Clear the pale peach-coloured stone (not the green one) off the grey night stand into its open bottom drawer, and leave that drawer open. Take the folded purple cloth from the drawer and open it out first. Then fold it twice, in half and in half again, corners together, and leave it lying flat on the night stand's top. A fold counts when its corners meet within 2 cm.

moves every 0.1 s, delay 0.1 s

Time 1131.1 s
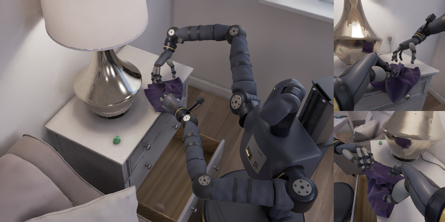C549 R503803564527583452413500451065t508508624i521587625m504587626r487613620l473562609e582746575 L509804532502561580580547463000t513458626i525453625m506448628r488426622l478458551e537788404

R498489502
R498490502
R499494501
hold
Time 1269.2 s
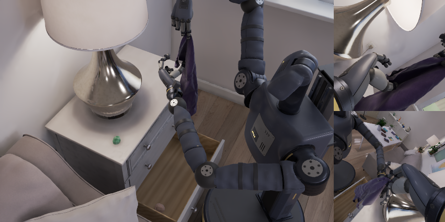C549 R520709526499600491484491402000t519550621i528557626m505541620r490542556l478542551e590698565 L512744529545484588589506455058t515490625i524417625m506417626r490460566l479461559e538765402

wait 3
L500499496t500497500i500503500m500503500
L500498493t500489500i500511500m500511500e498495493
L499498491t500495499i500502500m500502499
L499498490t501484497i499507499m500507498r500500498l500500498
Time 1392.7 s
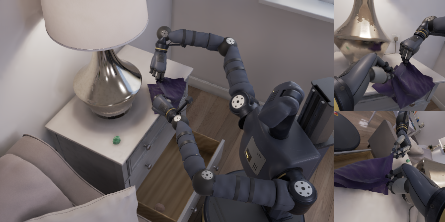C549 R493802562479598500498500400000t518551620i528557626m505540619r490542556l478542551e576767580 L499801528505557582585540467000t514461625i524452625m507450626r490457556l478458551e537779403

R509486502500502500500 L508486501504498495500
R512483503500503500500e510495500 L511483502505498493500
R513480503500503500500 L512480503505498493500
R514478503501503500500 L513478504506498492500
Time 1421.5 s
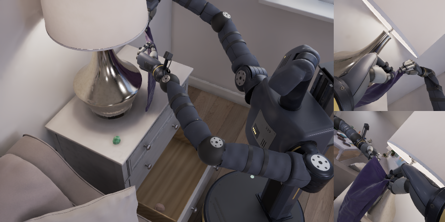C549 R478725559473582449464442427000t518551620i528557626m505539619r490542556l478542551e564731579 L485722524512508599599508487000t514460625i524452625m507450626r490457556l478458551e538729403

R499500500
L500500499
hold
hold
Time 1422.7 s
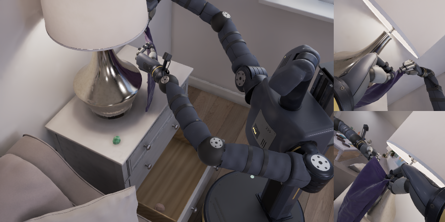C549 R477725559473581448464441428000t518551620i528557626m505539619r490542556l478542551e564730578 L485722524512508599599508487000t514460625i524452625m507450626r490457556l478458551e538729403

hold
hold
hold
hold
hold
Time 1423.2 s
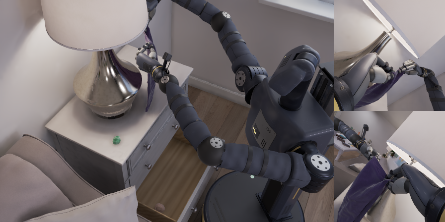C549 R477725559473581448464441428000t518551620i528557626m505539619r490542556l478542551e564730578 L485722524512508599599508487000t514460625i524452625m507450626r490457556l478458551e538729403

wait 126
R501501499502500499500 L500501500
R501502499504500499500 L501503500
R501504499506500499500 L502506500499500500500
R502506500508500498500 L503509501498501500500
R503507500511500498500 L505511502
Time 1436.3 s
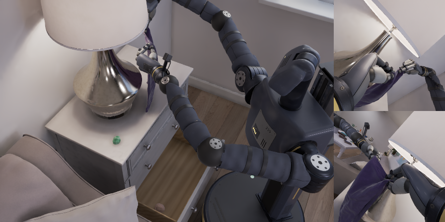C549 R478726559474584453463446424000t518551620i528557626m505539619r490542556l478542551e564729578 L485724524512508599599508487000t514460625i524452625m507450626r490457556l478458551e538730402

R505509500513500498500 L507513503498501500500
R507510501513500498500e505500501 L509513503
R509510502512500498500e507502502 L512512503499501501500
R510510502510499499500 L513512504499501501500
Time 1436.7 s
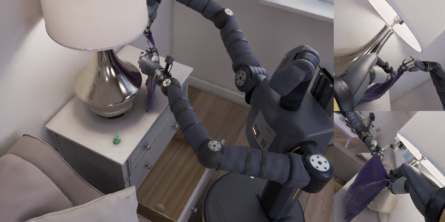C549 R480731560477592469461462416000t518551620i528557626m505539619r490542556l478542551e566727578 L488729526514511598599508485000t514460625i524452625m507450626r490457556l478458551e537734402

R511509502510499499500 L513511504
R512510503509499498500 L514511505499500500500e499511501
R513510503508499498500 L514510505499500500500e500509499
R514510503507499499500 L515510505499500500500
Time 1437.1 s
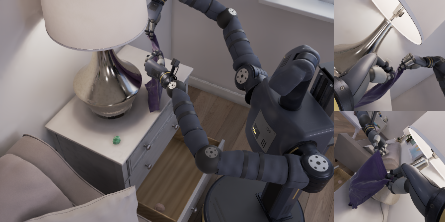C549 R485736562480596483462476411000t518551620i528557626m505540619r490542556l478542551e570726579 L494735528514513598598508485000t514460625i524452625m507450626r490457556l478458551e537740402

R513510503506498499500 L514511504499501500500
R512510503505498499500 L513511504
R512511503504498499500 L512512504499501500500
R513512504503498500500 L513512504
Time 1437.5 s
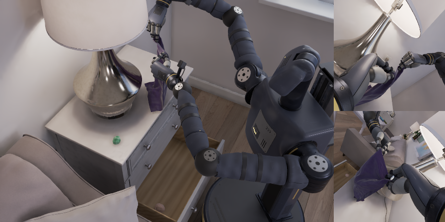C549 R490740563481598491464485408000t518551620i528557626m505540619r490542556l478542551e577724580 L500739530515514598598508484000t514460625i524452625m507450626r490457556l478458551e537745402

R513512504503498500500 L513512504
R513512503503498500500 L513512504499501500500
R512512503503498500500 L512513504
R512513503503498499500 L512513503499501501500
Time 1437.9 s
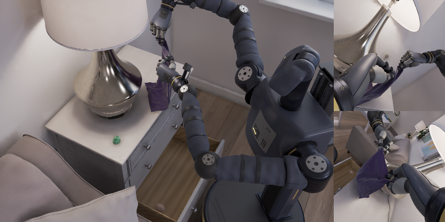C549 R496746565482598495466489406000t518551620i528557626m505540619r490542556l478542551e583723580 L505745532516515598598508483000t514460625i524452625m507450626r490457556l478458551e537751403

R512512503503498499500 L512512503e501508501
R513512503503498500500 L512512503499501500500e501507501
R513512503503498500500 L512512503e502511501
R513512503502498500500 L511512503500501500500e502511503
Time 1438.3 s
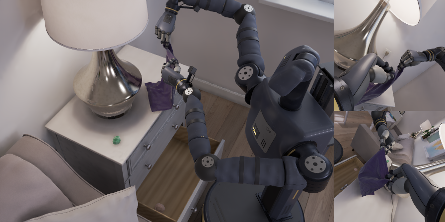C549 R501752567482598499469494405000t518551620i528557626m505540619r490542556l478542551e589722580 L511751533517517597598509481000t514460625i524452625m507450626r490457556l478458551e538756404

R512512502501498501500 L511512502e503514500
R512512502501497501500 L511512501500501501500e503515500
R513512501502497501500 L511511500500501501500
R511510500501497501500 L510510500500501500500
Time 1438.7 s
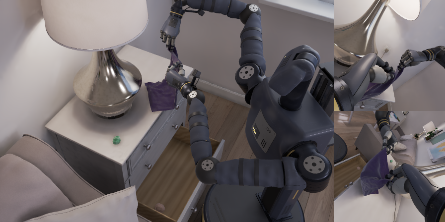C549 R507757568481598501473496404000t518551620i528557626m505540619r490542556l478542551e595721579 L516756534518517597598509480000t514460625i524452625m507450626r490457556l478458551e539762404

R509508500501498501500 L508508500500501500500
R506506500 L504505500
R504503500500499500500 L502503499
R502501500500499500500
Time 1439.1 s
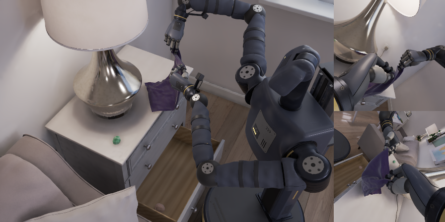C549 R511761568480598502475497403000t518551620i528557626m505540619r490542556l478542551e600721579 L519760534519517597597510479000t514460625i524452625m507450626r490457556l478458551e540766404

hold
L501500500
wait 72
L500499499
Re500505500 Le499499499
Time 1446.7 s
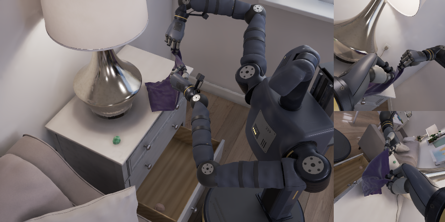C549 R511761568480598502476497403000t518551620i528557626m505540619r490542556l478542551e600721579 L519760534519517597597510479000t514460625i524452625m507450626r490457556l478458551e540766404

hold
R500499500e499508500 L500499500e498500500
Re498510500 Le497501500
Re498512499 Le497502500
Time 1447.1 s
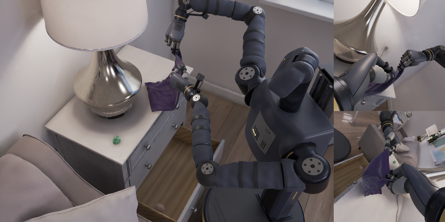C549 R511761568480598502476497403000t518551620i528557626m505540619r490542556l478542551e600724579 L519760534519517597597510479000t514460625i524452625m507450626r490457556l478458551e539766404

Re498512499 Le497501500
Re497513500 Le497501500
Re497514500 Le497502500
Re496515499 Le498502500
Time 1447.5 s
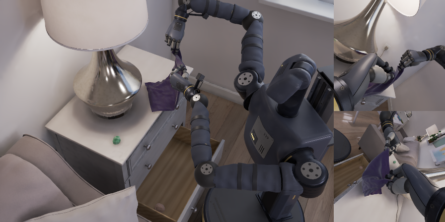C549 R511761568480598502476497403000t518551620i528557626m505540619r490542556l478542551e599729579 L519760534519517597597510479000t514460625i524452625m507450626r490457556l478458551e538767404

Re495516499 Le498502500
Re495516499 Le498502500
Re495516499 Le499502500
Re494516499 Le499502500
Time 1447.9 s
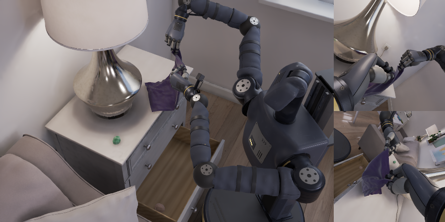C549 R511761568480598502476497403000t518551620i528557626m505540619r490542556l478542551e597736578 L519760534519517597597510479000t514460625i524452625m507450626r490457556l478458551e537768404

Re494516499 Le500502500
Re494515499 Le500502500
Rt501520489e494513498 Le500502500
Re494513498 Le501502500
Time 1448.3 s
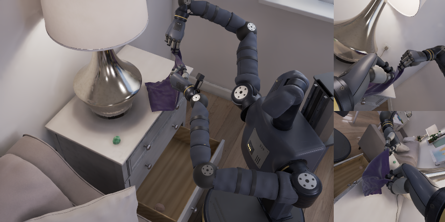C549 R511761568480598502476497403000t518551620i528557626m505540619r490542556l478542551e594743578 L519760534519517597597509479000t514460625i524452625m507450626r490457556l478458551e537769404

Re494512498 Le501502500
Re494510497 Le502501500
Re495508497 Le502501500
Re497507498 L500500499e501502500
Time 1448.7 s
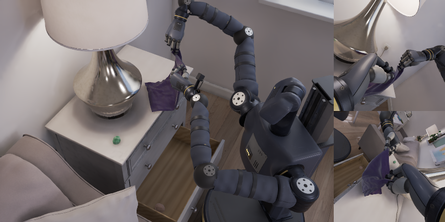C549 R511761568480598502476497403000t518551620i528557626m505540619r490542556l478542551e591748577 L519760534519517597597510479000t514460625i524452625m507450626r490457556l478458551e538770405

R500501500e498505499 Le501502500
Re498504499 Le501501500
hold
hold
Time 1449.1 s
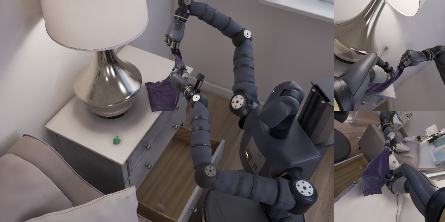C549 R511761568480598502476497403000t518551620i528557626m505540619r490542556l478542551e590751576 L519760534519517597597510479000t514460625i524452625m507450626r490457556l478458551e538770405

hold
hold
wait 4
R501502500 L501502500e500501500
R503505500 L502505500e500501500
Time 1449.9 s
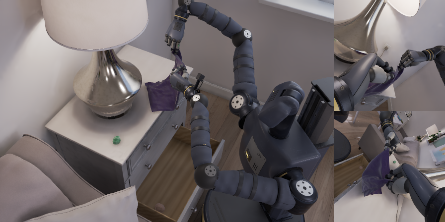C549 R511761568480598502476497403000t518551620i528557626m505540619r490542556l478542551e590751576 L519760534519517597597510479000t514460625i524452625m507450626r490457556l478458551e538770405

R504509500501499500500 L503508499e500500497
R505512500501498500500 L503512499e499505497
R504515499501498500500 L502515499501500500500e498512498
R503518499501498500500 L501517499
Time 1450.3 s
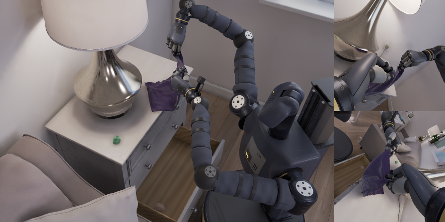C549 R513766568480598502478498402000t518551620i528557626m505540619r490542556l478542551e592753577 L520765534519517597597510479000t514460625i524452625m507450626r490457556l478458551e538771404

R500519499501498500500 L499518498498499501500
R496518499501498500500 L495517498496498502500
R491517498501497500500 L490516497495498503500
R487517497501497500500 L487516496494498503500
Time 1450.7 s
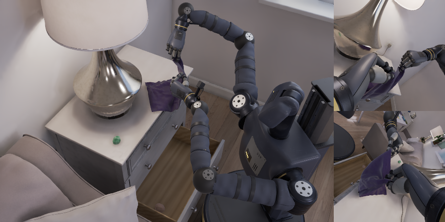C549 R512774568479598503481499402000t518551620i528557626m505540619r490542556l478542551e594756578 L519772534517521596597511480000t514460625i524452625m507450626r490457556l478458551e537776404

R486516496501497500500 L485515496493498503500
R487516496501497500500 L486515496493498504500
R487516497501497500500 L487514496493500507500
R487516497500497501500 L487515496493501508500
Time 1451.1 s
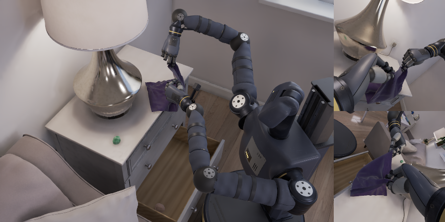C549 R506782566480598503486500401000t518551620i528557626m505540619r490542556l478542551e589758579 L513780532513531594597515482000t514460625i524452625m507450626r490457556l478458551e537774403

R488516497500498501500 L487515497493502508500
R489515497500498500500 L488515497493502509500
R488515497500497500500 L488515497493502509500
R488516496500497500500 L488516497493502508500e500502501
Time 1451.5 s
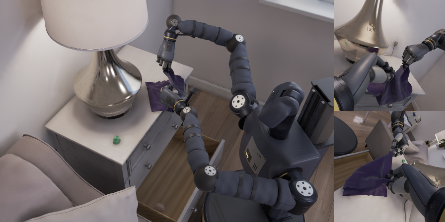C549 R501789565479598502489500401000t518551620i528557626m505540619r490542556l478542551e585761580 L507787531511543590594526477000t514460625i524452625m507450626r490457556l478458551e538771403

R488517497500497500500 L488516497494502508500e499508500
R488516497500497500500 L489517497495502507500e498512501
R488516497501497501500e488510501 L489516497495502507500e498512500
R489516497501497501500 L490516497496502507500e499512500
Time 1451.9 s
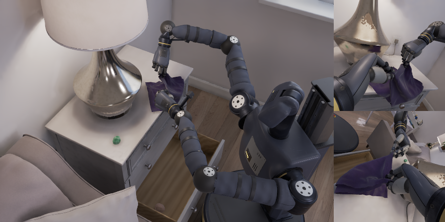C549 R495796564479598501494500400000t518551620i528557626m505540619r490542556l478542551e579764580 L501795529508552585589534471000t514460625i524452625m507450626r490457556l478458551e537774403

R490513497500497500500 L492514497496501506500e499510501
R492510498 L493511498497501505500e499508502
R495507498500499500500 L495508498498501503500e499506502
R497504499 L498505499e500505499
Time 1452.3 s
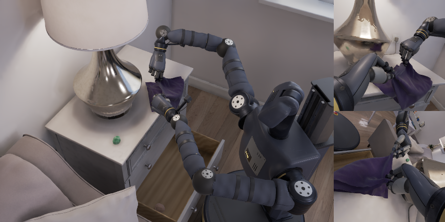C549 R491802563479598501497500400000t518551620i528557626m505540619r490542556l478542551e574769581 L498801528505557582586540467000t514460625i524452625m507450626r490457556l478458551e537778404

R499502500 L499502499499500501500e500502500
hold
hold
hold
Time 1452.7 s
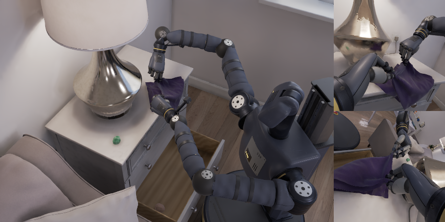C549 R491803563479598501498500400000t518551620i528557626m505540619r490542556l478542551e573769580 L497802528505558582585540466000t514460625i524452625m507450626r490457556l478458551e537779404

hold
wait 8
R500500499500499500500 L500500500
R499501499 L499501500
R498502500 L499503499e500506498
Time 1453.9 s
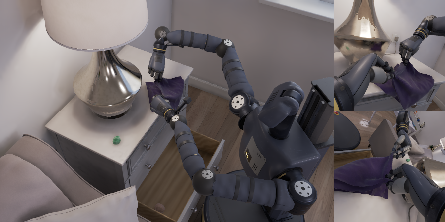C549 R491803562479598501499500400000t518551620i528557626m505540619r490542556l478542551e573769581 L497802528505558582585540466000t514460625i524452625m507450626r490457556l478458551e537779404

R497505499 L497505499e500511498
R496507498 L495507499500500501500
R495509499500499500500 L495510498500501502500
R494510499500498500500 L494512498499501502500
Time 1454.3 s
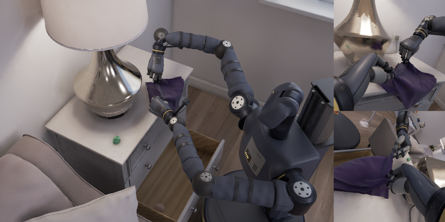C549 R489805562479598500499500400000t518551620i528557626m505540619r490542556l478542551e572771580 L496804528505558582585541466000t514460625i524452625m507450626r490457556l478458551e537783404

R493511498 L493512497499500502500
R494510499500499500500 L494513498499500502500
R495509499 L494511498499501502500
R496507499500499500500 L496509498500501502500
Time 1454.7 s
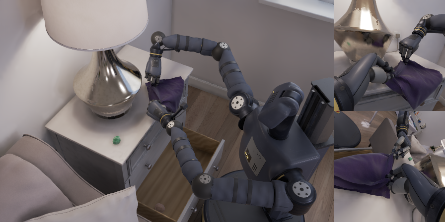C549 R486810562479598500501500400000t518551620i528557626m505540619r490542556l478542551e569774580 L493810527503559581583543465000t514460625i524452625m507450626r490457556l478458551e537787404

R497505500 L498506498500500501500
R498503500 L498503499
L499501500500500501500
L500500500
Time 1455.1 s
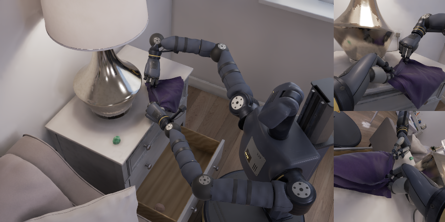C549 R485812561479598499502500400000t518551620i528557626m505540619r490542556l478542551e567776580 L491813527503559580582544464000t514460625i524452625m507450626r490457556l478458551e537789404

hold
hold
L499500499
hold
R499500499500499501500 L497500498
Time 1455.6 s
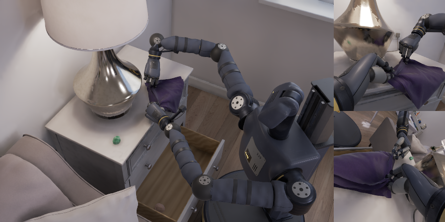C549 R485812562479598500502500400000t518551620i528557626m505540619r490542556l478542551e567776580 L491813526503559581582545464000t514460625i524452625m507450626r490457556l478458551e537790404

R498500499 L496500498499500500500
L496500498
R499500499 L496500498
R499500499 L496500498
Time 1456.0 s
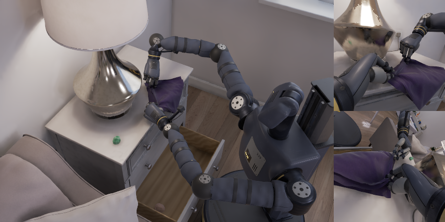C549 R484812561479598499502500400000t518551620i528557626m505540619r490542556l478542551e567776580 L489813526503560580582544464000t514460625i524452625m507450626r490457556l478458551e537788404

hold
hold
R500500500
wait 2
Li499494502m498493500
hold
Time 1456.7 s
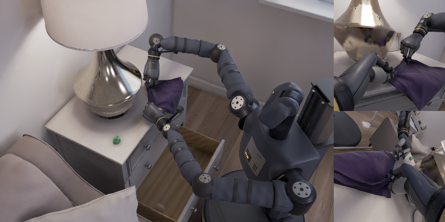C549 R484812561479598499502500400000t518551620i528557626m505540619r490542556l478542551e566776580 L489813525503560580582544464000t514460625i524452625m507450626r490457556l478458551e537788405

Li499493502m498493500
Li498493501m499493499
Li497493501m500493499
Li497493501m500493499
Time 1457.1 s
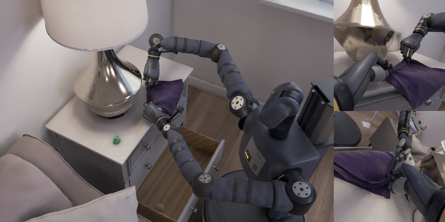C549 R484812561479598499502500400000t518551620i528557626m505540619r490542556l478542551e566776580 L489813526503560580582544464000t514443619i524435629m504435628r490457556l478458551e537788405

Li497493500m500493498
Li497493500m500493499
Li498493499m500492499
Li498493499m500490499
